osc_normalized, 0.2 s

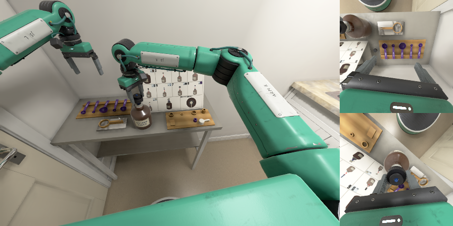R 602 67 198, 0 0 -100, -71 71 0, 53. L 720 278 293, 0 0 -100, 26 97 0, 110. Camera 136 -13 548, 68 -12 -72, -18 -98 0

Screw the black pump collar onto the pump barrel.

[-0.001, 0.002, -0.035, 0.000, 0.000, 0.000, 0.12, 0.000, 0.000, 0.000, 0.000, 0.000, 0.000, -1.00]
